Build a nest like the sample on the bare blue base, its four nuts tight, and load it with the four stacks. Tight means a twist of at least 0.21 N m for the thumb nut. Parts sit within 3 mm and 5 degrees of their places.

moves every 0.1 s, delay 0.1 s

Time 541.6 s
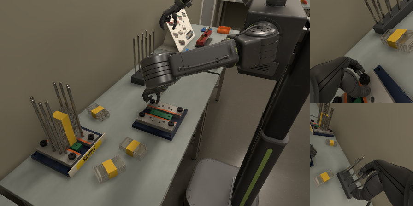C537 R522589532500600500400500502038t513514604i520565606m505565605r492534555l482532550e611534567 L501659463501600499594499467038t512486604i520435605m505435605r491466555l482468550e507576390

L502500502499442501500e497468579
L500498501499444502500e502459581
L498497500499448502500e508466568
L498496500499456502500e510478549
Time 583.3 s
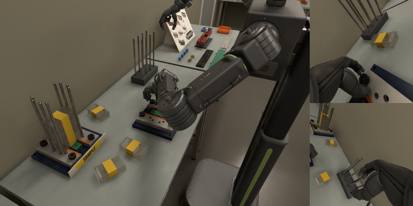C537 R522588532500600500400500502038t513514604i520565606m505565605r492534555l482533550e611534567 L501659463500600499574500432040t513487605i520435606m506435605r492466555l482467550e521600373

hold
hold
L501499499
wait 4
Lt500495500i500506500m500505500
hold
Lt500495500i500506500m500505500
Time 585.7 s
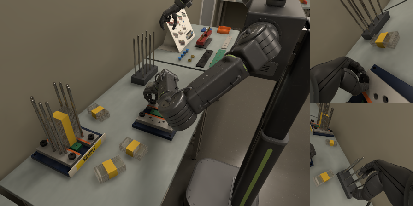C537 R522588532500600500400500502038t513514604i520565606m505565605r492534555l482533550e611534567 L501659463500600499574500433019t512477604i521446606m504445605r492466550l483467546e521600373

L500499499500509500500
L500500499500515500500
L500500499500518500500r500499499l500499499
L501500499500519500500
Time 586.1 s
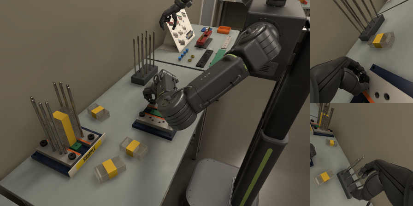C537 R522588532500600500400500502038t513514604i520565606m505565605r492534555l482533550e611534567 L501659463499600499566500425019t514477604i521445606m504446605r492466549l482467544e521599372

L501500499501520500500
L501500499501516500500
Li496522491m500514493r499499499l500499499
L501500499500504500500
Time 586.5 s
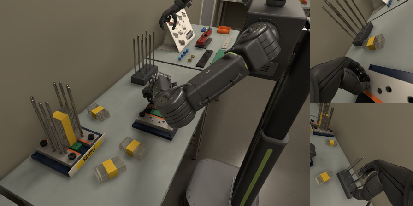C537 R521589532500600500400500502038t513514604i520565606m505565605r492534555l482533550e611534567 L501659463499600500549500413018t516477604i521445606m504447605r492465548l482466543e520595370

Lt499467484
hold
hold
hold
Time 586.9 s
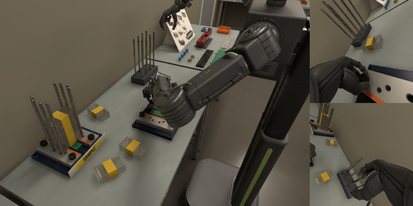C537 R522588532500600500400500502038t513514604i520565606m505565605r492534555l482533550e611534567 L501659463499600500548500412016t515476604i526449605m503446605r491465547l482465543e519595370

L500499500500505500500t500468485m502516492r500499499
L500499500500510500500
L500500500500514500500i490520491
L501500500500514500500m500515493
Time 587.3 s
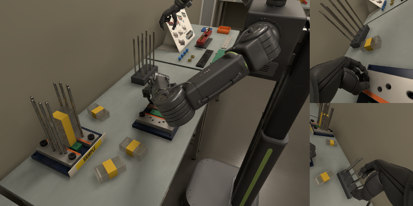C537 R521589532500600500400500502038t513514604i520565606m505565605r492534555l482533550e611534567 L501659463499600500542500409016t516476604i527449605m505446605r491464547l482465543e519594370

L501499500500510500500
hold
Li489520490
hold
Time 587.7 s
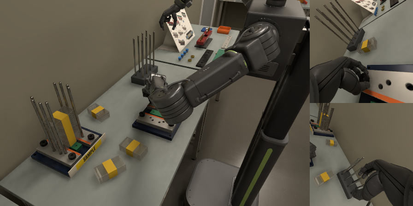C537 R521589532500600500400500502038t513514604i520565606m505565605r492534555l482533550e611534567 L500659463499600500532500405016t516476604i527450605m506446605r491464547l482465542e517591371

hold
Li494522491
hold
Li498522491m499515493
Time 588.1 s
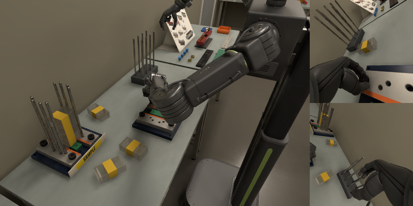C537 R522588532500600500400500502038t513514604i520565606m505565605r492534555l482533550e611534567 L501659463500600500532500405019t515477604i517445606m506445605r491464547l482465542e517591371

Li501522491
Lt499474490i499516494m500511495
Lt499491498i493505499m500504499
Lt500501500i494498500m500499500
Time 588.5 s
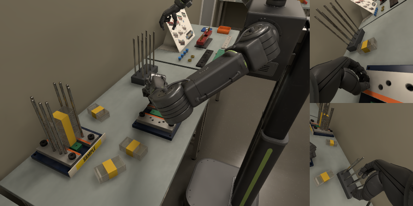C537 R522588532500600500400500502038t513514604i520565606m505565605r492534555l482533550e611534567 L501659463499600500532500405020t515478604i520445606m506445605r491464547l482465542e517591371

Lt500502500i496498500m500499500
Lt500502500i497498500m500498500
Lt499502500i499498500m500498500
Lt499505500i499495500m500495500r500501501l500500501
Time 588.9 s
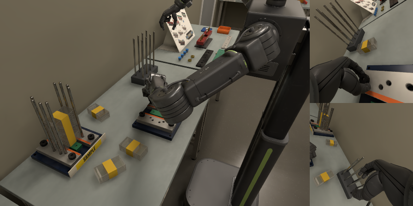C537 R522589532500600500400500502038t513514604i520565606m505565605r492534555l482533550e611534567 L500659463499600500532500405025t516480605i516442607m505443605r491464547l482465542e517591371

Lt498509500i501489499m500489500
Lt498507500i501492499m500492500r500500504l500501503
Li501496499r500501503l501503504
Lt499501500i503500500m500499500r500501506l501502505
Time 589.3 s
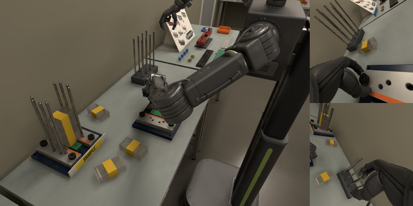C537 R522588532500600500400500502038t513514604i520565606m505565605r492534555l482533550e611534567 L501659463499600500531500405042t514488605i517433606m505434605r491465549l482466545e517591371

Ll500500503
Li502501500r500500503l500500502
Lr500500502l500500502
hold
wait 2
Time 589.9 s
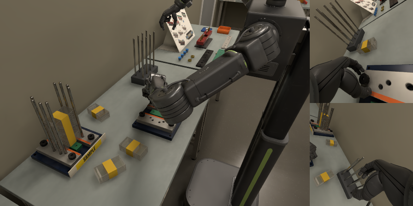C537 R522588532500600500400500502038t513514604i520565606m505565605r492534555l482533550e611534567 L501659463499600500531500405042t513488605i520434606m505434605r492466555l482467550e517591371

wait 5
L502500500500515500500
L501500500500527500500e487479510
L500499500500525500500e487480510
hold
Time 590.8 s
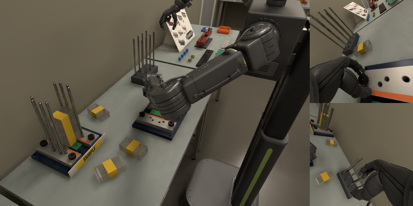C537 R522588532500600500400500502038t513514604i520565606m505565605r492534555l482533550e611534567 L501659463499600499513500401042t513488605i520434606m505434605r492466555l482467550e516589372

L501498500500505500500
hold
L501499499
hold
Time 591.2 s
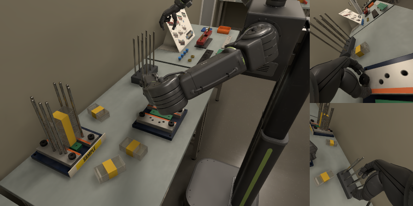C537 R522588532500600500400500502038t513514604i520565606m505565605r492534555l482533550e611534567 L501659463499600500505500400042t513488605i520434606m505434605r492466555l482467550e514585373

hold
hold
hold
L502499499
hold
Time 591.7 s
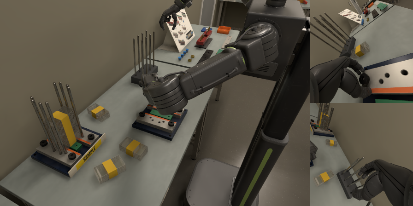C537 R522589532500600500400500502038t513514604i520565606m505565605r492534555l482533550e611534567 L500659463499600499506499400042t513488605i520434606m505434605r492466555l482467550e514585373

hold
hold
Lt500497500i500503500m500503500
Lt500495500i500505500m500505500
Li500506500m500505500
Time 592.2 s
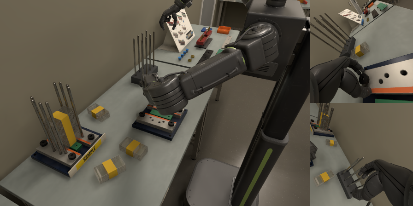C537 R522588532500600500400500502038t513514604i520565606m505565605r492534555l482533550e611534567 L501659463499600499506499400040t513487605i520435606m505435605r492466555l482467550e514585373

Lt499495500i500506500m500505500
Lt499496500i500506500m500505500
Lt500495500i500506500m500505500
Lt500495500i500506500m500505500
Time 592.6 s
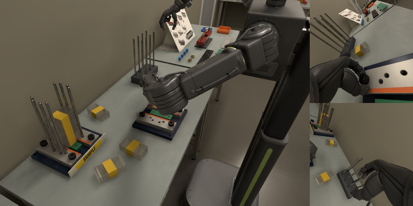C537 R522588532500600500400500502038t513514604i520565606m505565605r492534555l482533550e611534567 L501659463499600499506500400027t512482605i520442606m505442605r492466555l482467550e514585373

Lt500495500i500501500m500505500
Lt500499500i500503499m500501500
Lt501486496i499510497m500506497r500500499l500500499
Lt503474491i498516495m499512495r500500497l501500498
Lt503475491m499512495
Li497516495m500512495l501500498
Lt503475491i497516495m500512495r500500498l500500498
Lt504474490m500513495r500500498l500500498
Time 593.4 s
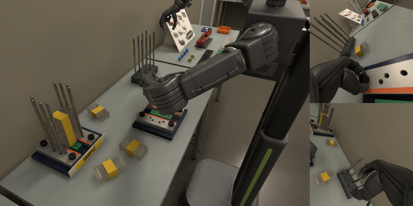C537 R522588532500600500400500502038t513514604i520565606m505565605r492534555l482533550e611534567 L501659463499600499505500400020t512477604i520444606m505445605r492466552l483467548e514585373

Lt504472489i498518494m499513494r500500498l500500498
Lr500500498l500500498
Lt504476491i498516495m500512495r500500498
L500500499500501500500t504474490m500513495r500499498l500499498
L501500499500507500500t504473489i496516494r500499498
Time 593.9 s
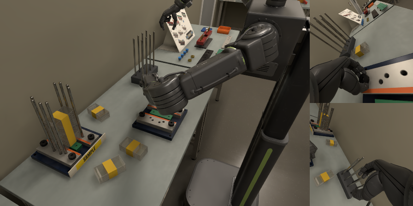C537 R522588532500600500400500502038t513514604i520565606m505565605r492534555l482533550e611534567 L501659463499600499505500400019t512477604i522445606m505445605r492466550l482467545e514585373

L501500499500513500500i496517494
L501500499500518500500t504472489m500514494r500499499l500499499
L501500499500518500500t504471487i496519493m500515493
L501499499500513500500t503468485i496521492m500516493
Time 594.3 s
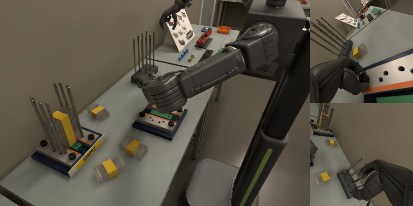C537 R522588532500600500400500502038t513514604i520565606m505565605r492534555l482533550e611534567 L500659463499600500493499400019t514477604i521445606m505445605r492465548l482466543e513585374

L502499498500507500500t502467484l500499500
hold
Lt500467485
hold
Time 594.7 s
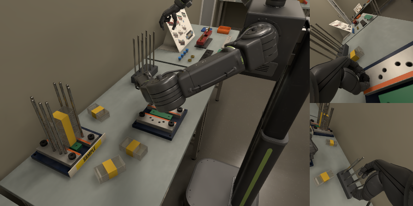C537 R521589532500600500400500502038t513514604i520565606m505565605r492534555l482533550e611534567 L500659463499600500482500402019t516476604i518444606m505446605r492464547l482465543e513585375

hold
L501500499500508500500
L501500499500514500500
L502500499500514500500t499468484
hold
